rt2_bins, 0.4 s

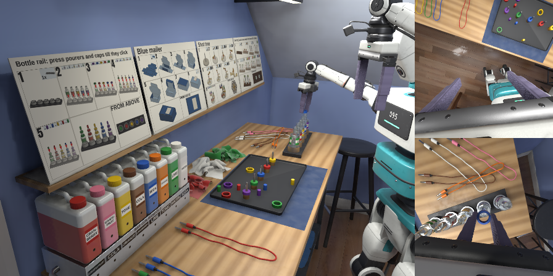R 251 -722 1072, 5 -7 -100, -78 -62 0, 36. L 330 172 1338, 0 0 -100, 0 -100 0, 128. Base. Camera 782 1085 1548, 2 -94 -34, -100 -2 0

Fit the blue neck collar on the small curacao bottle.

0 127 126 122 128 128 128 202 128 128 128 128 128 128 0 128 128 128
